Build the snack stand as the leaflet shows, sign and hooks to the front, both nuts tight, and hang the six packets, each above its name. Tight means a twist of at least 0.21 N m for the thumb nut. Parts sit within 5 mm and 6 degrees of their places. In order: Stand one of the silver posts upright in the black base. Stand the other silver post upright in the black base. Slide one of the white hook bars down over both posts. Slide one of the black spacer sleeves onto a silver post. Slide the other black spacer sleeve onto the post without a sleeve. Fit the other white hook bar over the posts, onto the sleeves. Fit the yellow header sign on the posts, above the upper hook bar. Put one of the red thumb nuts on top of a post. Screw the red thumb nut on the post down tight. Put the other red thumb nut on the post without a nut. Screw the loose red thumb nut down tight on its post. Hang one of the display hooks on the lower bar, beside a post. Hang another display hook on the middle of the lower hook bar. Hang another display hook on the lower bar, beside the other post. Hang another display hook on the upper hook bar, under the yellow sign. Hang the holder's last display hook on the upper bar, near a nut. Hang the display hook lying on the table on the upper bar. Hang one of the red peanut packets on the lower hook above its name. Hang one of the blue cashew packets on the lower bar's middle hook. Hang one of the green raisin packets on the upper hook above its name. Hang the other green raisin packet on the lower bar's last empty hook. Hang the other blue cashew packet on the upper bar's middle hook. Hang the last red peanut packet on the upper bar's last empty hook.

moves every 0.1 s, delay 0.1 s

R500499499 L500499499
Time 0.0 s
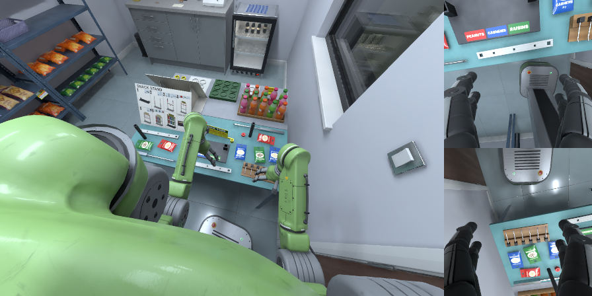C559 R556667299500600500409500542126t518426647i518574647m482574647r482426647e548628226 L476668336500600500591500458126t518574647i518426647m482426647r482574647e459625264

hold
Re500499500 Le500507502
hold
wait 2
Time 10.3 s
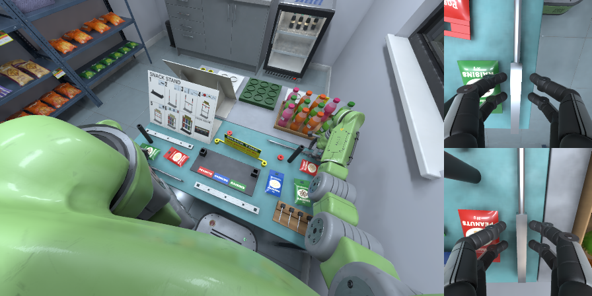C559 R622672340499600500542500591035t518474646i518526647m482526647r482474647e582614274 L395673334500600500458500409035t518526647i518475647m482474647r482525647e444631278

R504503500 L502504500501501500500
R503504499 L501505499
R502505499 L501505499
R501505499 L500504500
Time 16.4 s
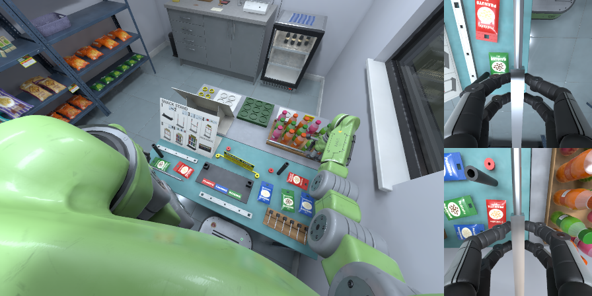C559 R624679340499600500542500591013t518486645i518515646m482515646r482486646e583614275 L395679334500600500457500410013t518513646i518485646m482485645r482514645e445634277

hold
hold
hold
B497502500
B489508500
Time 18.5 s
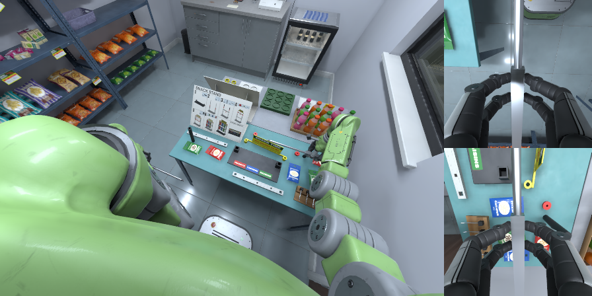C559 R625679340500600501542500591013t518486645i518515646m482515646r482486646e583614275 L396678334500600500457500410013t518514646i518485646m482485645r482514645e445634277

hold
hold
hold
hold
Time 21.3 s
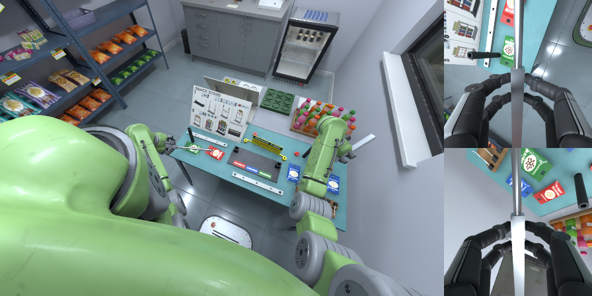C559 R642655325567574492477531592013t518486645i518515646m482515646r482486646e568628263 L430675357518592535486538408013t518514646i518485646m482485645r482514645e455631268

R506493496490488488500 L523496509506496494500
R505493497490488488500 L523495509505496494500
R504493498490488489500 L525495507505495494500
R503492499490488489500 L525495507506495494500r500457470
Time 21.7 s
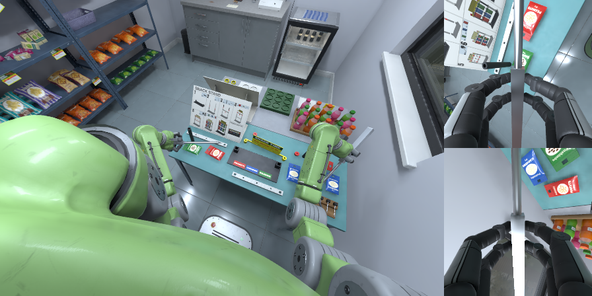C559 R645651324579561495467549581013t518486645i518515646m482515646r482486646e565632258 L440674362523587543496545411013t518514646i518485646m482485645r482514645e457631265

R502491499489488488500 L525495507506495493500
R500492500489488488500 L524495506505495493500
R499492501489488489500 L524494506505496493500
R498493501489488489500 L524494507505496493500
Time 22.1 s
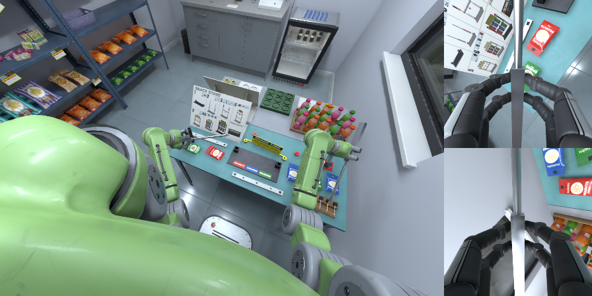C559 R646648325588547501463567565013t518486645i518515646m482515646r482486646e562634254 L451672365527581551507551414013t518514646i518485646m482485645r482514645e459632261

R497493502489489489500 L524495508505495492500
R497493503488489489500 L524496507505495492500
R496494504488489488500 L524497505505496492500
R495495504488489488500 L524496505505496492500
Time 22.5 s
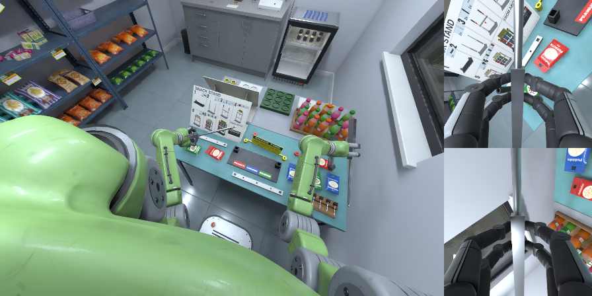C559 R646645327594534509466582545013t518486645i518515646m482515646r482486646e559637250 L462670369532575558519555419013t518514646i518485646m482485645r482514645e459632258

R494496504488489489500 L525496504505495492500
R493496504488490489500 L525495504505495492500
R492496504488490488500 L525495504505496491500
R491497504488490488500 L524496504505496491500
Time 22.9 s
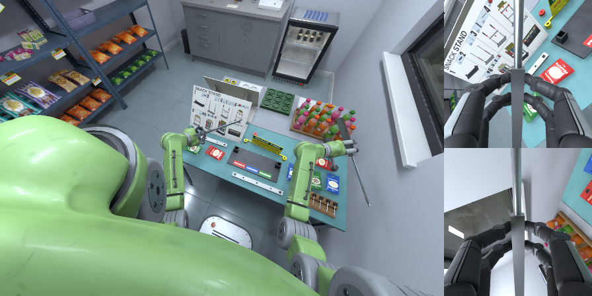C559 R644643330596521519474594524013t518486645i518515646m482515646r482486646e557639245 L473669372536567565531557424013t518514646i518485646m482485645r482514645e459633254

R490497505488490488500 L523497504504495491500
R489498505488490488500 L523496505504495491500
R488499506488490488500 L523497505504496491500
R487500506488491488500 L522497504504496491500
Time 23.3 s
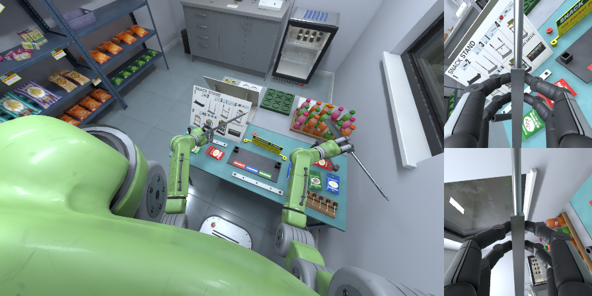C559 R640642333595510530489599503013t518486645i518515646m482515646r482486646e555641241 L484668374539558571544556430013t518514646i518485646m482485645r482514645e458634252

R487500506488491488500 L522497503504496490500
R486501505487491488500 L522498502504496490500
R485502504487491488500 L521498501504496491500
R484502504488491488500 L520498501504497491500
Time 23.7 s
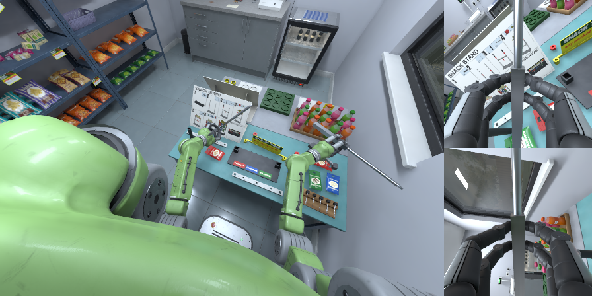C559 R634642336591501542507598483013t518486645i518515646m482515646r482486646e553642236 L493667376542549576556553436013t518514646i518485646m482485645r482514645e457635251

R483503504488491488500 L519499501504497490500
R482503504488491487500 L519500500503497490500
R482505504488491487500 L518501498503497490500
R482507503488492487500 L517500498503497490500
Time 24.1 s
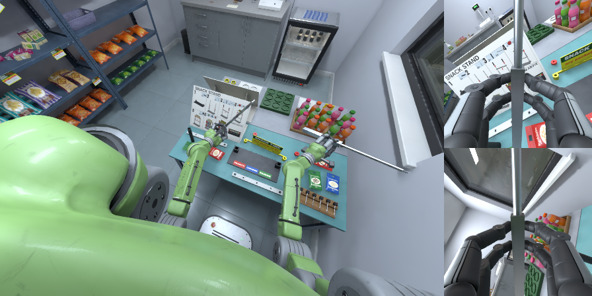C559 R627644339584495554526591467013t518486645i518515646m482515646r482486646e551643232 L502667377544539581566547441013t518514646i518485646m482485645r482514645e456635252

R482508502488492487500 L517500499503497490500
R482510502487492487500 L517501499503497490500
R481510503488492487500 L516502499503497490500
R480511502488492487500 L515501499502497490500
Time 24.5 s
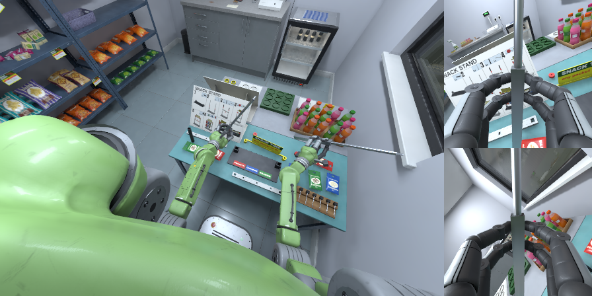C559 R619648342576491565547576455013t518486645i518515646m482515646r482486646e550644227 L510667377545529584575539446013t518514646i518485646m482485645r482514645e455636253

R480512502488492487500 L514500499502497490500
R481512501488492487500 L514500498503497490500
R481513501488492486500e499502495 L514501497503498490500e503487510
R480514500489492486500e499502496 L514502497502498490500e504484512
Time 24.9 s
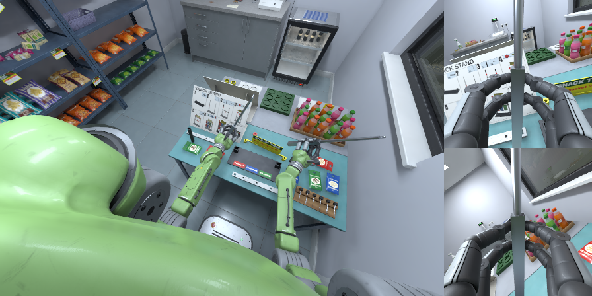C559 R611653344566491574565557449013t518486645i518515646m482515646r482486646e549644223 L516668377545520587582529451013t518514646i518485646m482485645r482514645e455635255

R480514500489492486500 L512502497502498489500e505490511
R480515500488492486500 L511503497502498489500e504498509
R481516500488492486500 L510502497502498490500e503503507
R480517498489492486500 L509502496502498490500
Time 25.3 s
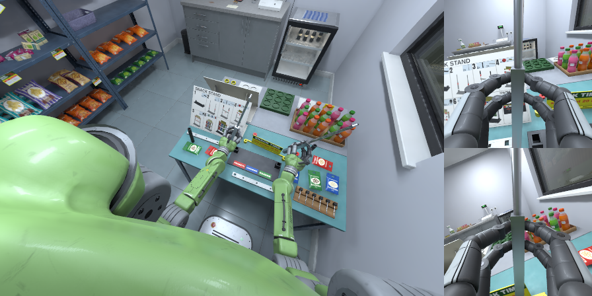C559 R602661345556493583580533449013t518486645i518515646m482515646r482486646e548645220 L521670376545510589587516454013t518514646i518485646m482485645r482514645e457632260

R480518496489492486500 L509502496502498490500
R480519496489493486500 L508503495502499489500
R484516497491494488500 L506503495501499491500
R491508498495496493500 L503502497
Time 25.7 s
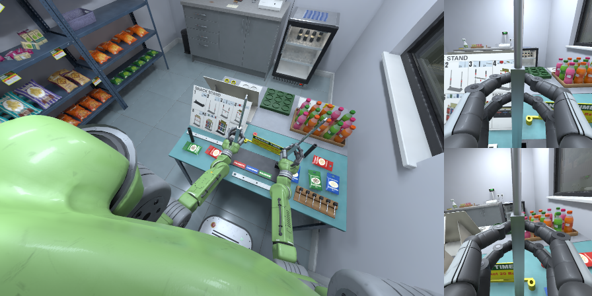C559 R593668344545498589589507455013t518486645i518515646m482514646r482486646e547645217 L525670375543502590590504457013t518514646i518485646m482485645r482514645e458633262

L501500499500500499500
hold
hold
R500500499 L500501499
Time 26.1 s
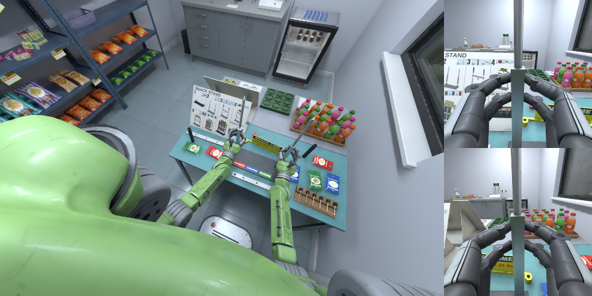C559 R591671344542499591591499458013t518486645i518515646m482514646r482486646e547645216 L526671374543500590590500457013t518514646i518485646m482485645r482514645e459634263

R500503499 L500504499
R500506499 L500506499t500468481i500547464r500457471
R500509499 L500508499
R500510499500501500500 L500509500
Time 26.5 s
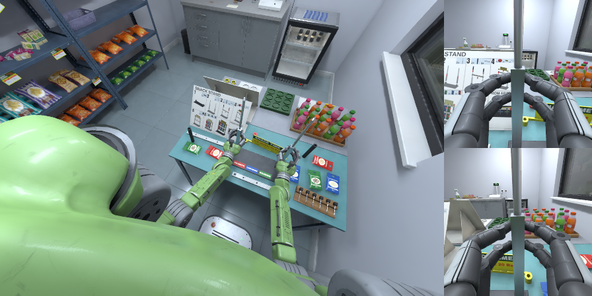C559 R591672344542499591591500458013t518486645i518515646m482514646r482486646e547646217 L526673374543500590590500457013t518514646i518485646m482485645r482514645e459635264

R500508499 L500509500
R500508499 L500508500501500500500
R500507499 L499506500
R500506499 L499505499
